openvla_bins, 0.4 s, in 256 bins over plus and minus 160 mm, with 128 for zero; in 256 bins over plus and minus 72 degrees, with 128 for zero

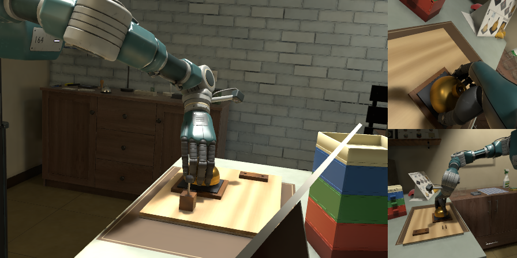R 19 99 879, -8 98 21, 12 22 -97, 75, tips 14 3 125, 21 93 126, 4 92 125, -13 90 121, -27 90 109. Base. Camera 321, 8 -98 -20

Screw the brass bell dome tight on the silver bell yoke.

127 128 129 128 130 128 212 127 118 128 128 135 128 128 133 128 128 131 128 128 130 127 128 128 128
